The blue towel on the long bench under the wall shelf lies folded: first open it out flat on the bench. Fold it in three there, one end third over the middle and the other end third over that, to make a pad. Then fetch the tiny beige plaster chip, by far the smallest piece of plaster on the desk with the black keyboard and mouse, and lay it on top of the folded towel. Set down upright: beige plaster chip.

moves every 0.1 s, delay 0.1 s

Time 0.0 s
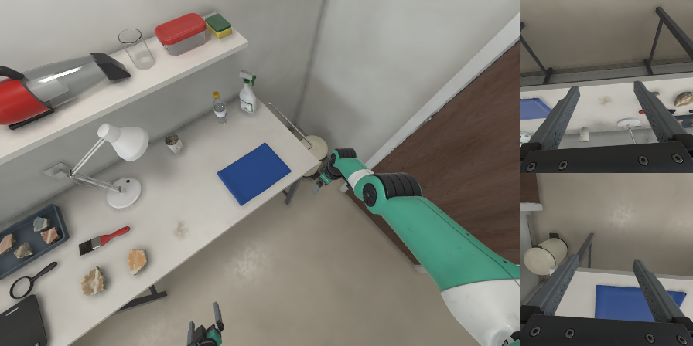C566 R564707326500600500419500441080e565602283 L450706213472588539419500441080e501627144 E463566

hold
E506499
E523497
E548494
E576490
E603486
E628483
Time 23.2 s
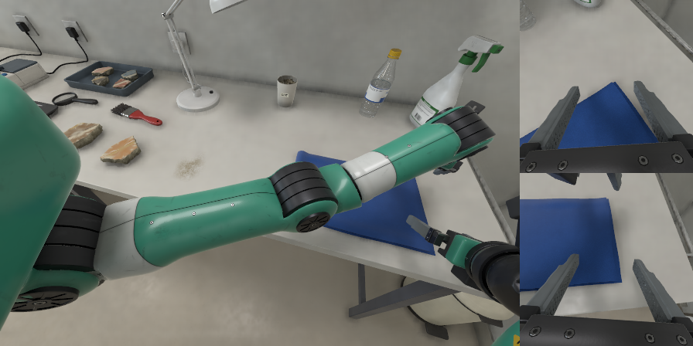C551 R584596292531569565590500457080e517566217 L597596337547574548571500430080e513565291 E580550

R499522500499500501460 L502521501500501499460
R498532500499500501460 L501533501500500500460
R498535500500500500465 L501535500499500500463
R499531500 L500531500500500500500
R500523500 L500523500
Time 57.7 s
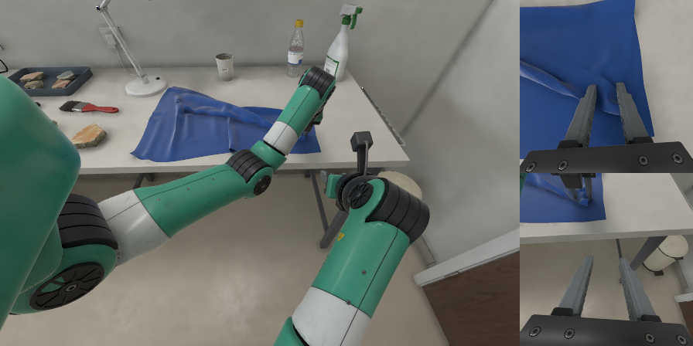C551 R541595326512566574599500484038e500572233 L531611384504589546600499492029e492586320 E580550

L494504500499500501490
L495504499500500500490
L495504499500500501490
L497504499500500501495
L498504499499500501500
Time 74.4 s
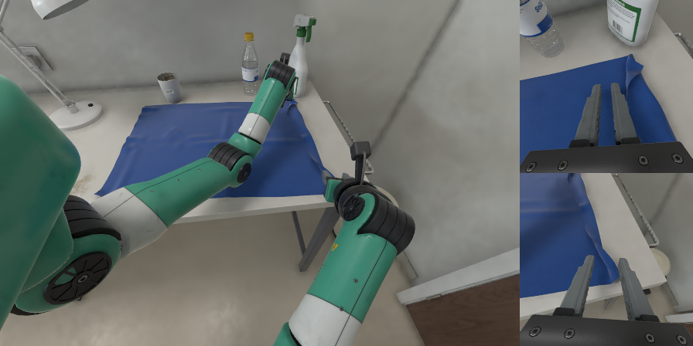C551 R543598328515559579598500481035e500577232 L515602415508570571599500488014e480588328 E580550

L505524490492497501500
L513516493497501501500
L520507492500504500500
L526501491501506500500
L529500490502507500500
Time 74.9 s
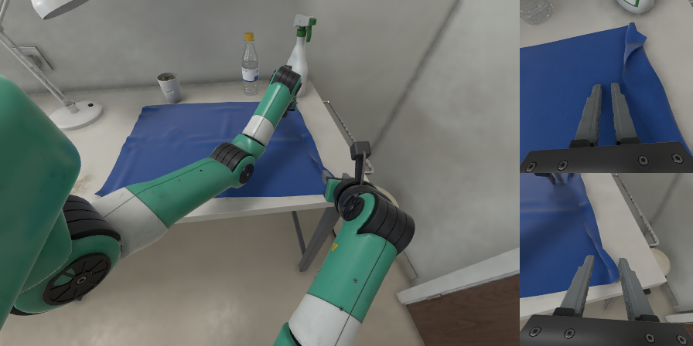C551 R543598328515559579598500481035e500577232 L518611409506578562600500491014e482588327 E580550

L530500490502507500500
L531500490503507499500
L531500490502506499500
L531500490502506499500
L531500490502507499500
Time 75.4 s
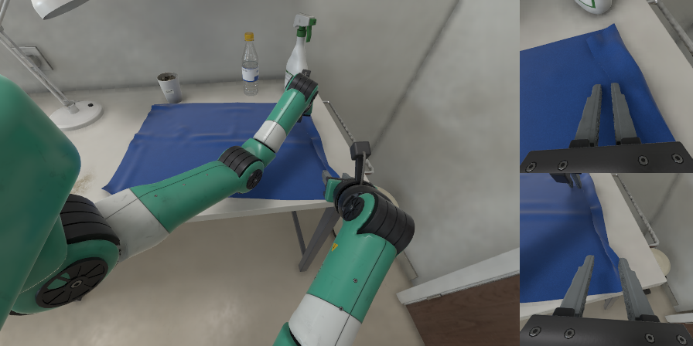C551 R543598328515559579598500481035e500577232 L532611405513576564598500480014e487587323 E580550

L530500491502507499500
L531499490502507499500
L531500490502506499500
L530500490503506499500
L527498492503505499524
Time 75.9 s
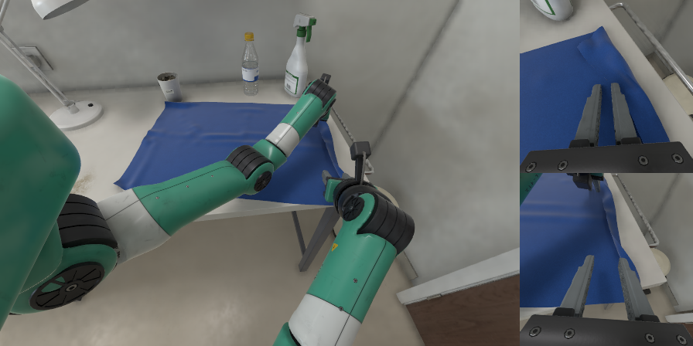C551 R543598328515559579598500481035e500577232 L546611400520573565595500470014e493583320 E580550

L518488495502504499500
L506476500
L490468510500499500500
L476469519500495500500
L464474526501493500500
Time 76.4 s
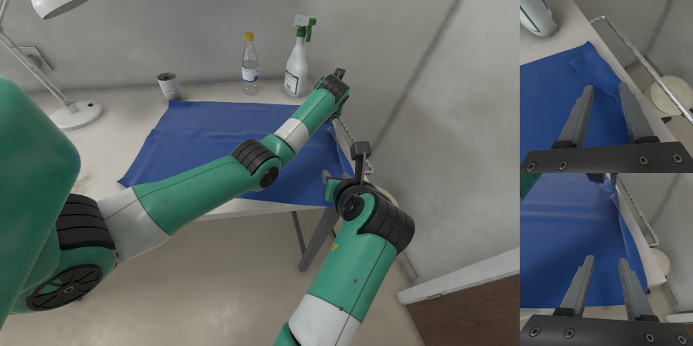C551 R543598328515559579598500481035e500577232 L553604399524571566594500466038e495577320 E580550

R498500501500499500503 L457481528501492499500
R489499503499498500500 L452489528501491500500
R478498506498496500500 L450494528501490500500
R463497509496493500500 L449496526501490500500
R454496511495491501500 L448498525501490500500
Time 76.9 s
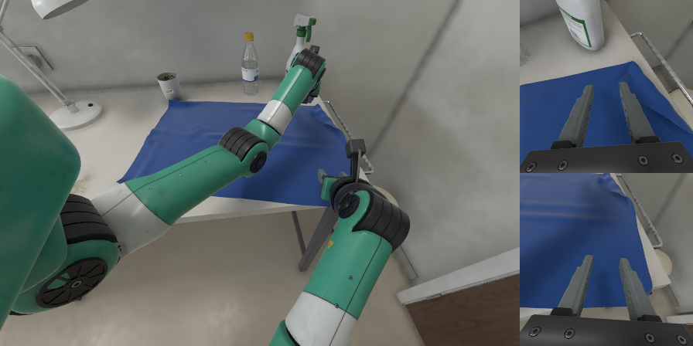C551 R540598329513560579599500483038e499577233 L533595411515570569598500478038e488576327 E580550

R449495512495490501500 L449500522501491500500
R450494512495490501500 L451501519501491500500
R457495511496492500500 L458500515501493500500
R467497508497494500500 L467500511500494501500
R481499504498496500500 L481500506
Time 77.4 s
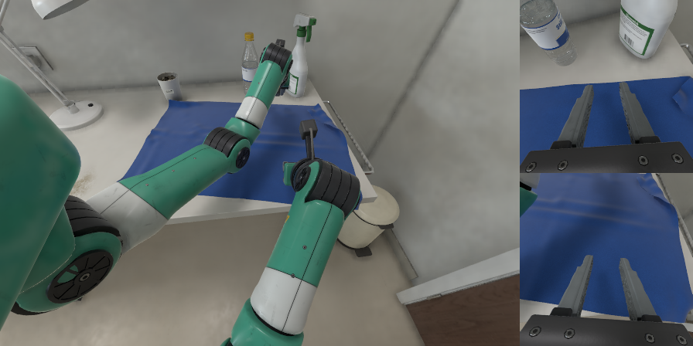C551 R518595335502566575600500498038e491575238 L510595421506569572600499492038e479581332 E580550

L492500502500498500500
hold
hold
hold
B499500500
B495500501
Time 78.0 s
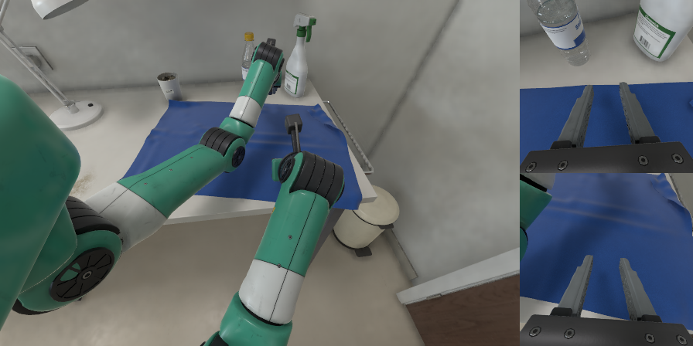C551 R513595336499567574600500501038e489574239 L505595423503569572600500496038e477581333 E580550

B486501502
R498500500 B476502503
B466502504
B458502506
B450503507
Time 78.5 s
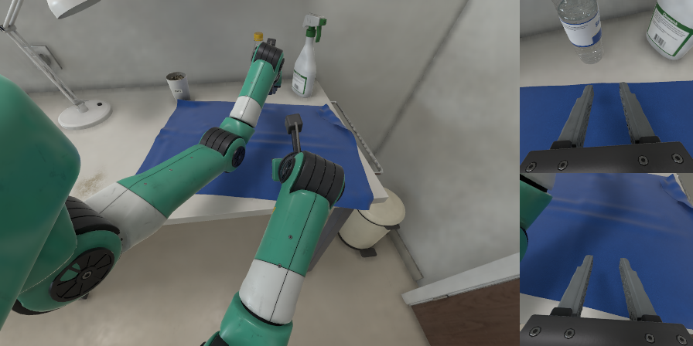C551 R513595336499567574600500501038e489574239 L505595423503569572600500496038e477581333 E580550

B443504508
B438505509
B434505509
B431506509
L500500500 B430506510
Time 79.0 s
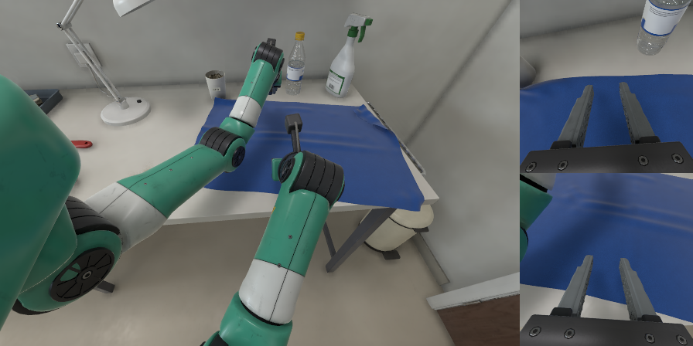C551 R513595336499567574600500501038e489574239 L505595423503569572600500496038e477581333 E580550

B430507510
B432507510
B435506509
B440505508
B446505507
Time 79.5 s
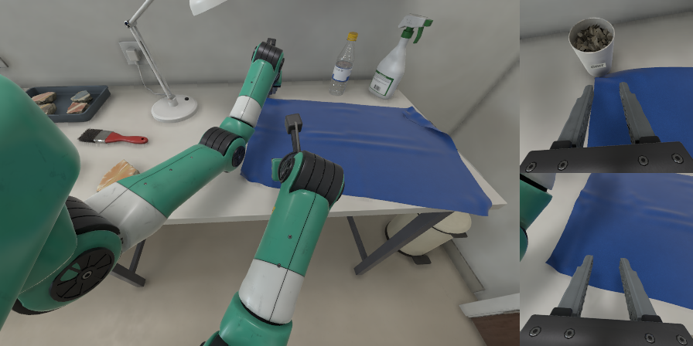C551 R513595336499567574600500501038e489574239 L505595423503569572600500496038e477581333 E580550

B452505507
B460504506
B469503504
B479502503
B489501502
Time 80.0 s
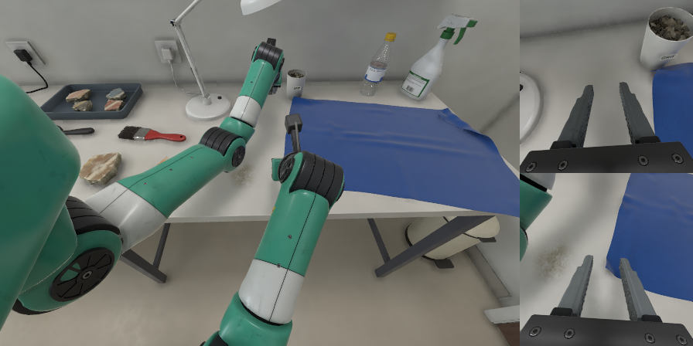C551 R513595336499567574600500501038e490574239 L505595423503569572600500496038e477581334 E580550

hold
hold
hold
hold
hold
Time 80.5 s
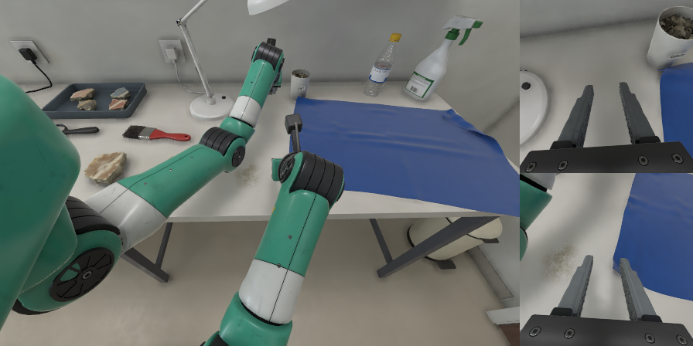C551 R513595336499567574600500501038e489574239 L505595423503569572600500496038e477581334 E580550

R505502501500501500477 L512500500501502500478
R511504502501502500500 L526501499502505500500
R518507503502503500500 L542503499503508500500
R522511504503504500500 L552506499505510500500
R525516505504504500500 L557511499506510499500
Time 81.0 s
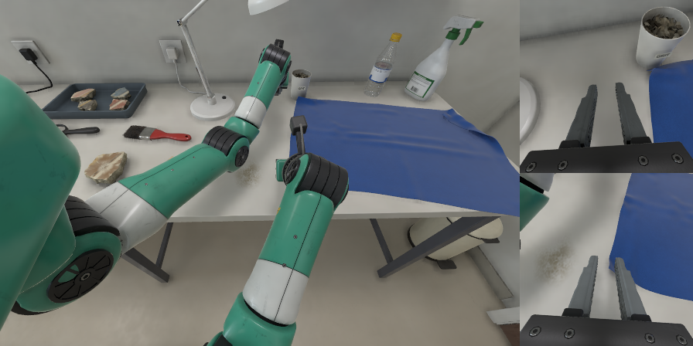C551 R517596337501566575600500499017e490573239 L513595423507568573600500490019e480579332 E580550

R524520504505505500500 L557516498507510498500
R520526503505504500500 L550525498508510498500
R515531502505504499500 L540531499509509498500
R509527501504503499500 L525532500507506498500
R504519500 L511527500505503498500
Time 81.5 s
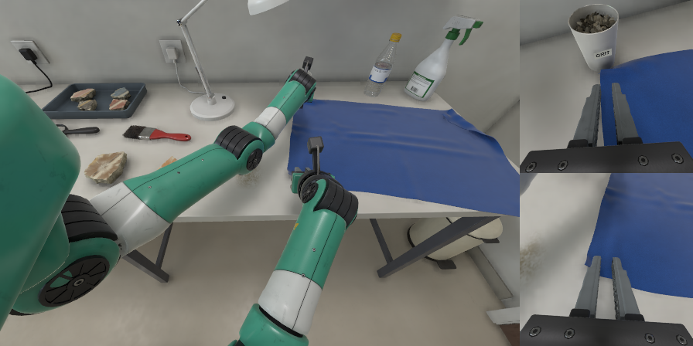C551 R527607338506561579600500493015e493575237 L537604422520559578597500475016e487577328 E580550

R497509498500499500500 L498517498501500499500
R491504495498498500500 L487507495497498501500
R484503491495497501500 L477504492493496502500
R479503487493496501500 L470504489490494502500
R477503486491495501500 L466504488488493503500
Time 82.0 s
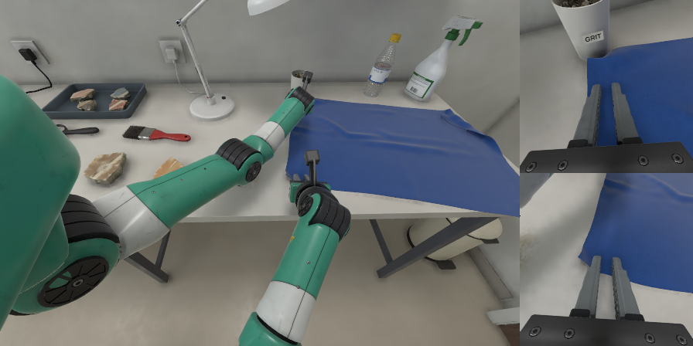C551 R525611337506561579600500493015e492582235 L536611421520559578597500475016e486584326 E580550

R478503486491495500500 L466504487487493503500
R478503486491495500500 L466504487487492503500
R477503486491494500500 L466504487488491502500
R477503486491494500500 L465504487488490502500
R477503485491494500500 L466504486488490501500
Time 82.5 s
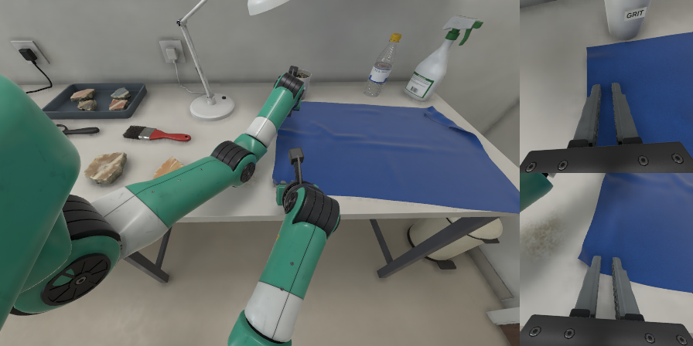C551 R516611331500570571600499501015e489585236 L522611416509572569599500487016e482586328 E580550

R476503485492493500500 L466504486488490501500
R476503485492493500500 L466504486489489501500
R477503486492492500500 L466504486489489501500
R478503486491492500500 L466504486490488500500
R479503486491492500500 L468504486490488500500
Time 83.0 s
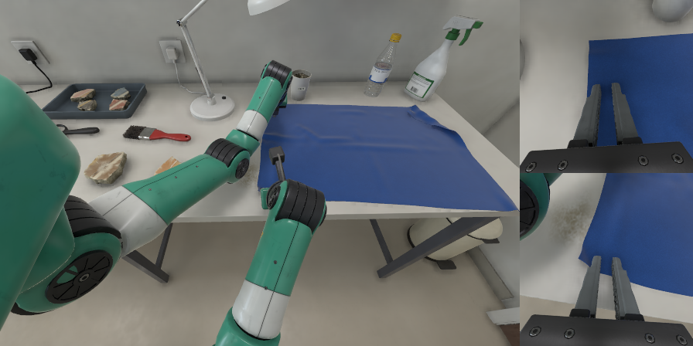C551 R506611325494578562599499511015e486586237 L507611410499582557600500503015e479587330 E580550

R479503487492492499500 L469504487491487499500
R481503488493493499500 L471504488492488500500
R482503489494493499500 L474504488493488499500
R486503490495494499500 L479504490494490500500
R489502492496496500500 L484503492496493500500
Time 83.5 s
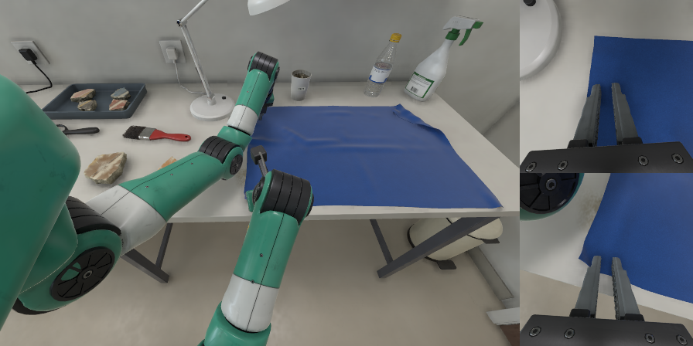C551 R497611320488584553597500523015e484585238 L494611405491589545598499521015e475587332 E580550

R493499495497498500500 L490498497499498501500
R496493497499500500521 L494491501502503501522
R498486498 L496484509505506501500
R498480499501501501500 L496479517508508502500
R494478499502501501500 L493481525510508502500
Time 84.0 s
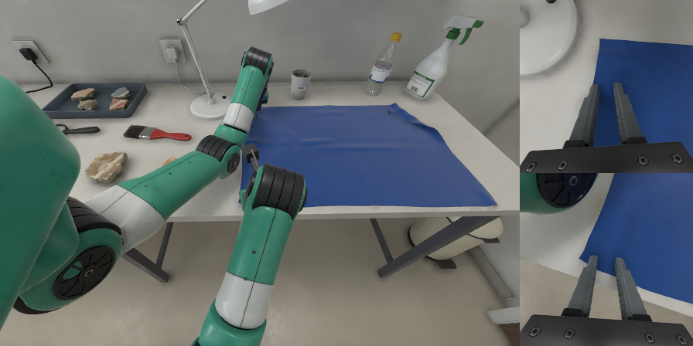C551 R494609319487586550597500526032e483584239 L490609405490589545597500523028e474586334 E580550

R488478498502500501500 L491484529511507502500
R484482497502499501500 L490489528511505502500
R484486497502498500500 L491492524509503502500
R489493497 L495496514
R495497499500499500500 L498498506
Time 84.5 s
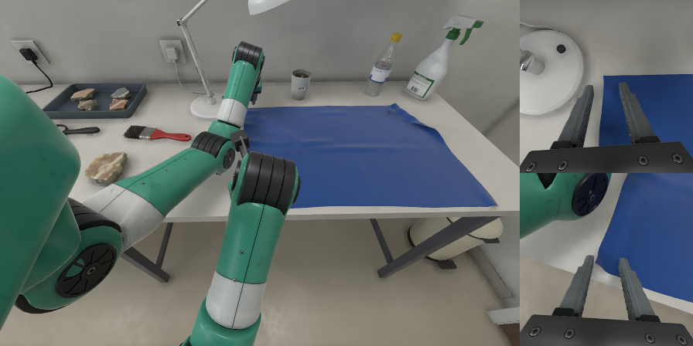C551 R489600318486584553597500526036e482583240 L486602417492580560599500513037e471585335 E580550

hold
R500500500
hold
hold
hold
hold
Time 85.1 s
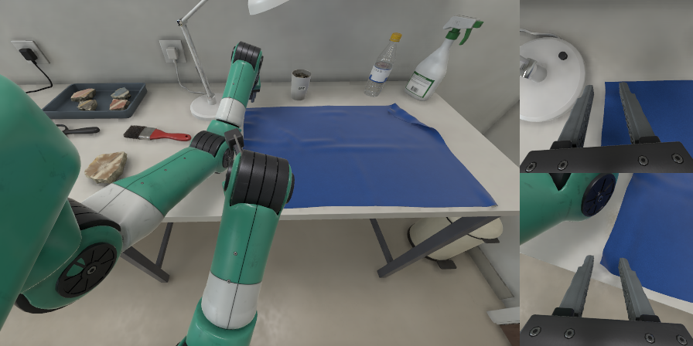C551 R488599317485584553596500527036e481583240 L486601419492579561599500513037e470585336 E580550

R501500500
L501500500
R501500500
L501500500
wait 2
B503500500
B510499498
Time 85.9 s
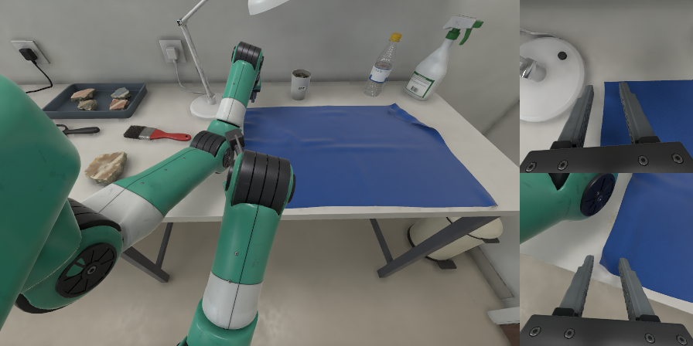C551 R488599317485584553596500527036e481583240 L486601418492579561599500513037e470585336 E580550

L501500500 B519498496
B529497494
B539496493
B548495491
B555495490
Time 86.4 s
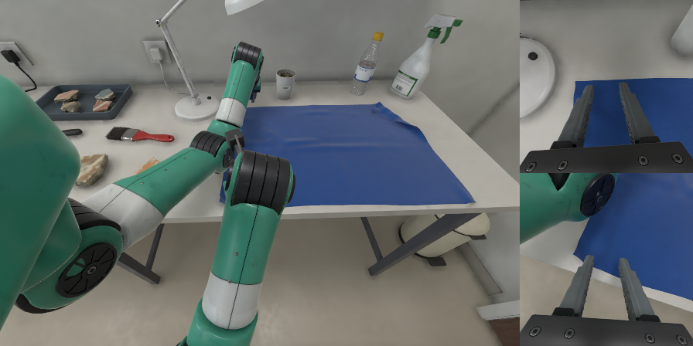C551 R488599317485584553596500527036e479583240 L486601418492579561599501513037e468585336 E580550

B560494489
B565493488
B568492487
B569493486
B569493487
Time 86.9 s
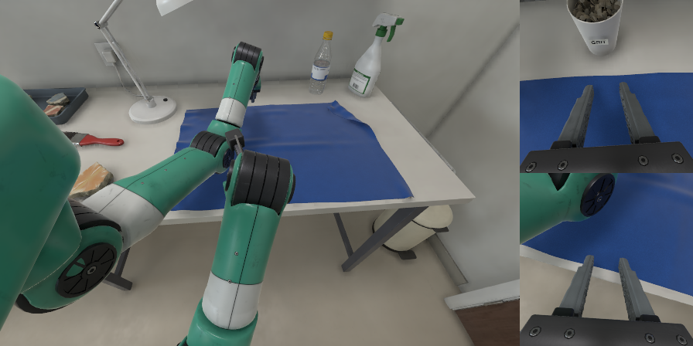C551 R488599317485584553596500527036e478583240 L486601418492579561599500513037e466585336 E580550

B568493487
B565493488
B560494488
B554495490
B547495491
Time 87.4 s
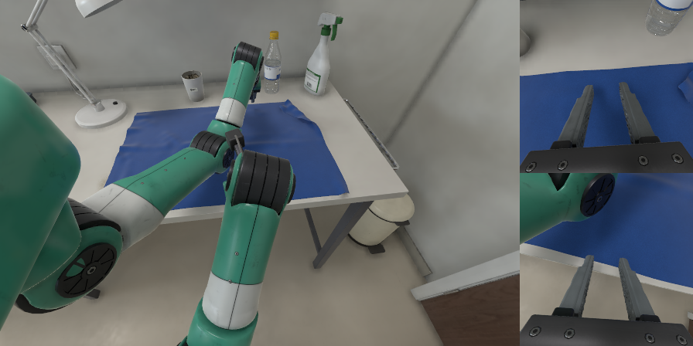C551 R488599317485584553596500527036e478583240 L486602418492579561599500513037e467585335 E580550

B539496493
B530497494
B520498496
B510499498
hold
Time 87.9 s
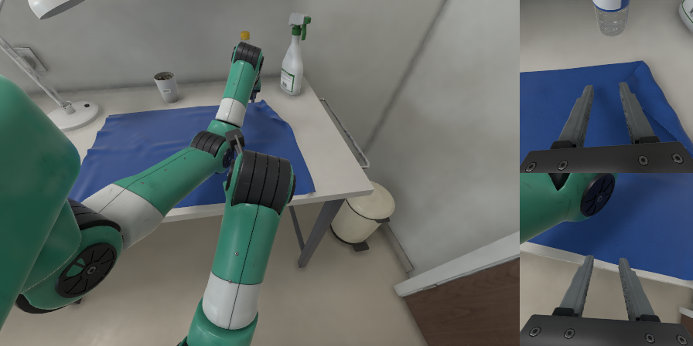C551 R488599317485584553596500527036e480583240 L486601418492579561599500513037e469585336 E580550

hold
hold
hold
hold
hold
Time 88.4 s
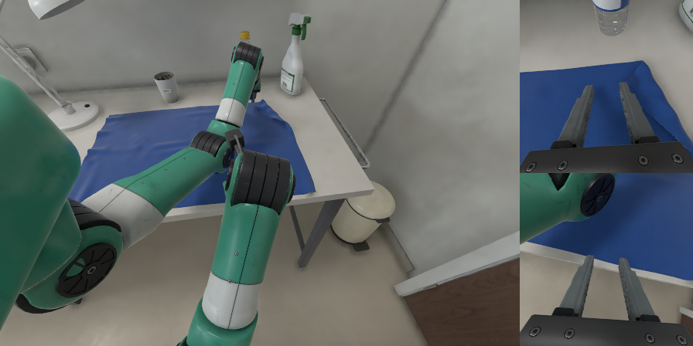C551 R488599317485584553596500527036e481583240 L486601418492579561599500513037e470585336 E580550

R500500500
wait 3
R511500503501503500500 L511502505501502500497
R523500507503506501500 L521505511502504500500
R539499511505510501500 L531513516502506500500
R548499514506512501500 L532520517503506500500
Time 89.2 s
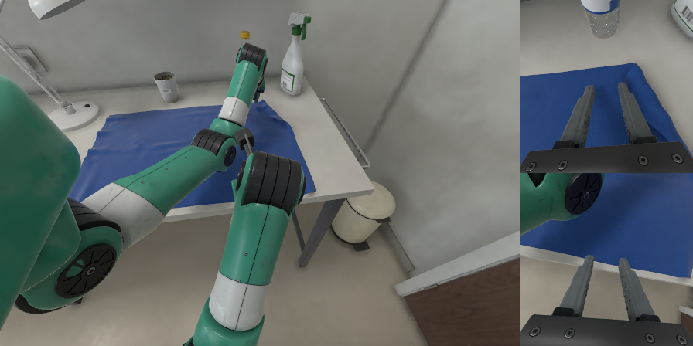C551 R494599319487583555598500522036e483582240 L491603421494578562600501510034e472584336 E580550

R554498515507513501500 L523524513503505500500
R556498516508513501500 L513523507
R556499516508513500500 L505515503
R553499516508512500500 L502507501501501499490
R544498513507510500500 L501504500
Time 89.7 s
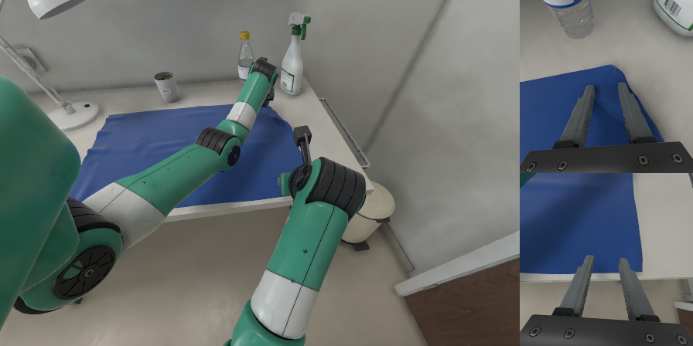C551 R518599326498576565600500502036e492576237 L499611425497576565600500504034e474582335 E580550

R534498509505507499500 L501504499500500500490
R520499505503504499500 L502504499499500500490
L503504499499500500490
L503504499499500500492
L503504498499500500494
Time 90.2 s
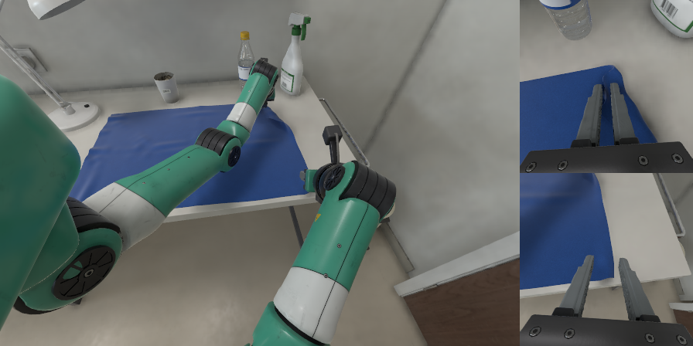C551 R530599329504572569600500494036e497567236 L500611426498576565600500504006e474582334 E580550

hold
hold
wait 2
L500504499
R499500499
hold
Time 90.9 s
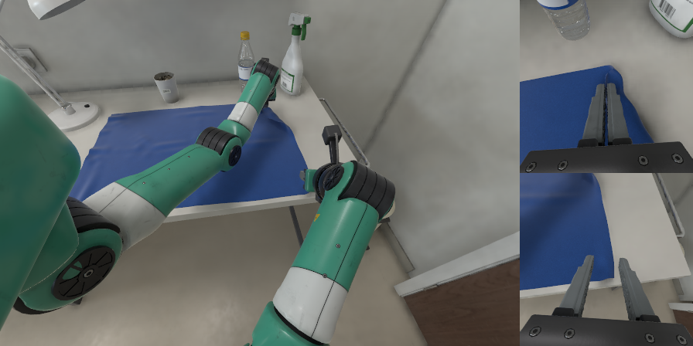C551 R530598329504572570600500494036e497568236 L500611426498576565600500504003e475582334 E580550

hold
R500500499
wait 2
L502495499501501500500
L505486500502502500500
L510479503504504500500
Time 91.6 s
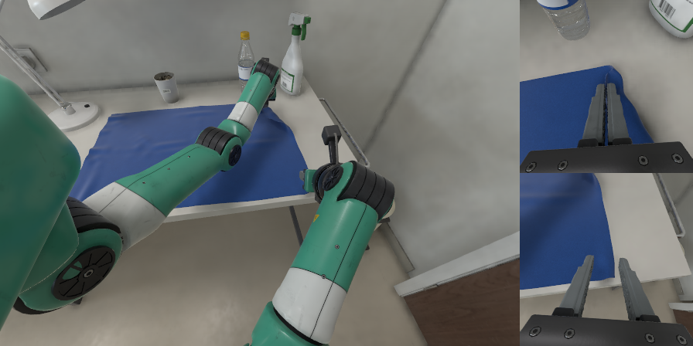C551 R530598329504572569600500494036e496568236 L501611425498576565600500504003e475582334 E580550

L515478507504505500500
L520486509505506500500
L523496510505505500500
L522506510505504500500
L517511509504503500533
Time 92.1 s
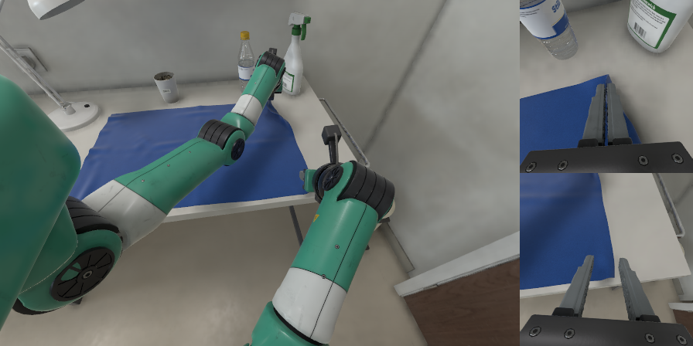C551 R530598329504572570600500494036e496568236 L508604428503571570600500496003e477576335 E580550

L512510507
L508507505
L506504505
L505503504e501470501
L504501502500501500500e501478500
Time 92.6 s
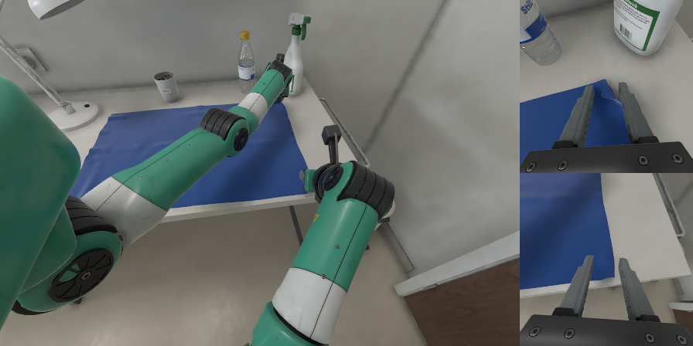C551 R530598329504572570600500494036e496568236 L513607432504569573600500494036e479569335 E580550

L503500500e500493499
hold
hold
hold
hold
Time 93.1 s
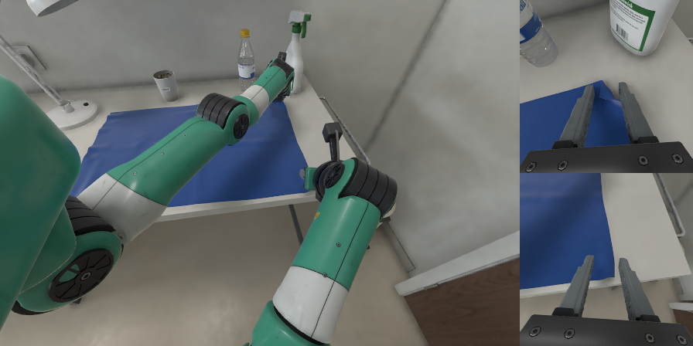C551 R530597329504572569600500494036e497567236 L515606432505568573600500493036e480562335 E580550

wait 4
L499500500
hold
hold
hold
R504508501501501500503e500501500 L503500500501501500504e501515499
R507517503 L506500499502502499500e501523499
R508527503502502500500 L507501498502502499500
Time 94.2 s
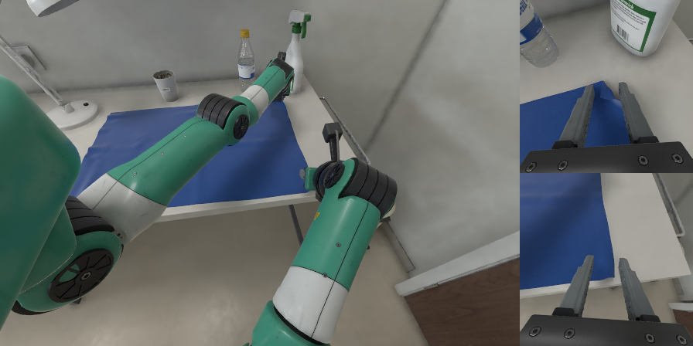C551 R530598329504572570600500494039e497568236 L515606432505568573600500493036e480563335 E580550

R506529502 L506501498503502500500
R503527501502501500500 L504502500503502500500
R501520501 L503503500503502500500
R500512500 L502506500503501499500
L502508500503501500500
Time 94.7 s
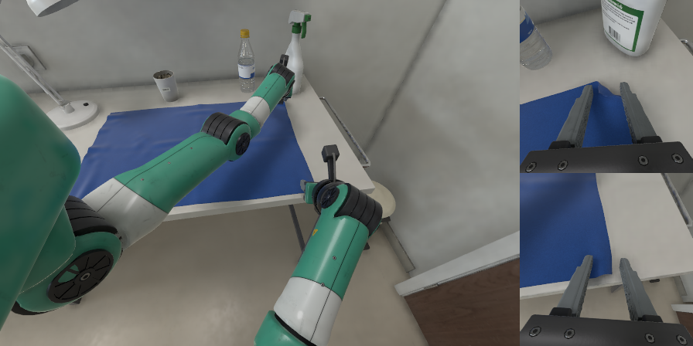C551 R532609330505570571600500492039e497573235 L517607431508565575599500489040e480573334 E580550

L501509500503501500500
L501508500
L500506500
R500504499500501499486 L500504500501500500490
R499504499 L499504499500500500490
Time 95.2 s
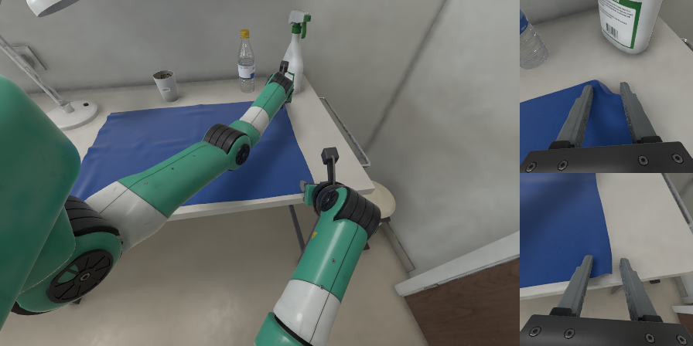C551 R532610330505569572600501492039e497574235 L518609432509562578599500488040e480578333 E580550

R498504499499500500479 L498504499499500500490
R497504498 L497504499499500500490
R497504498499500500493 L496504499499500500490
R496504498499500499493 L495504499499500500490
R496504498499500500495 L496504498499500500490
